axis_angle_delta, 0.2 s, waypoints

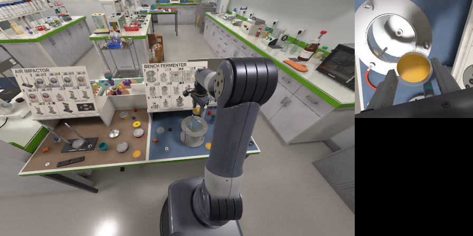R 520 -34 234, 0 0 -100, 92 39 0, 53. Base. Head -6 49. Camera 19 144 751, 65 -7 -75, -11 -99 0

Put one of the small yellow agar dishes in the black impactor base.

position: 0.0 0.0 0.0; gripper: 5.0
base: 0.2 5.5 -0.3
